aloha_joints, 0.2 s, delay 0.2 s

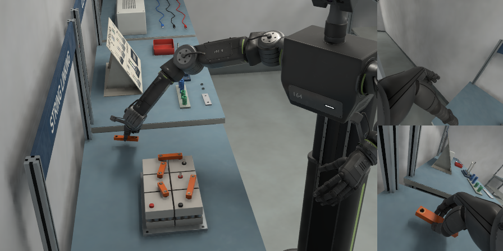R joints 65 66 -118 52 67 -63 158, 351 -706 46, 17 -29 -94, -79 -61 5, 15, tips 13 25 104, 20 52 105, 6 53 105, -8 35 49, -18 35 44. L joints 60 84 -53 127 66 -46 97, 507 251 396, 31 -71 -64, -89 -44 6, 81, tips 13 10 103, 18 -89 104, 3 -89 105, -11 -90 102, -24 -88 86. Torso joints 879. Base. Camera 1384 696 1112, -61 -61 -51, -70 71 -2
[1.051, 1.463, -0.923, 2.219, 1.161, -0.799, 1.697, 1.00, 0.013, 0.010, 0.103, 0.018, -0.089, 0.104, 0.003, -0.089, 0.105, -0.011, -0.090, 0.102, -0.024, -0.088, 0.086, 1.129, 1.147, -2.053, 0.915, 1.172, -1.094, 2.753, 0.19, 0.013, 0.025, 0.104, 0.020, 0.052, 0.105, 0.006, 0.053, 0.105, -0.008, 0.035, 0.049, -0.018, 0.035, 0.044, 0.879, 0.000, 0.000, 0.000]

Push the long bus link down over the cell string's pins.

[1.051, 1.463, -0.923, 2.219, 1.161, -0.798, 1.697, 1.00, 0.013, 0.010, 0.103, 0.018, -0.089, 0.104, 0.003, -0.089, 0.105, -0.011, -0.090, 0.102, -0.024, -0.088, 0.086, 1.133, 1.154, -2.054, 0.927, 1.167, -1.098, 2.758, 0.00, 0.014, 0.035, 0.102, 0.019, 0.047, 0.104, 0.005, 0.048, 0.103, -0.008, 0.036, 0.048, -0.018, 0.035, 0.043, 0.879, 0.000, 0.000, 0.000]
